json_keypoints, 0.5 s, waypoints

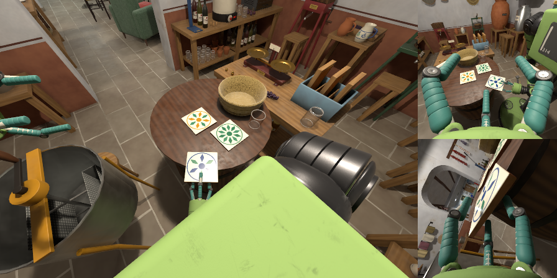R 280 -137 2, 78 -62 0, -54 -67 -50, 65. L 448 78 403, -29 -95 -10, -88 22 42, 102. Camera 106 -43 597, 44 -34 -83, -61 -79 0
{"right": {"points": [185.8, -61.9, 2.2, 302.4, -108.3, 22.9, 256.7, -165.3, -19.7]}, "left": {"points": [482.4, 192.0, 414.8, 394.3, 91.2, 428.7, 501.9, 64.0, 378.0]}}

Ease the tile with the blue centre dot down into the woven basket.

{"right": {"points": [185.0, -61.5, 1.5, 284.2, -129.6, 6.7, 273.4, -143.1, -3.4]}, "left": {"points": [482.2, 192.1, 414.8, 394.2, 91.2, 428.6, 501.7, 64.1, 377.9]}}
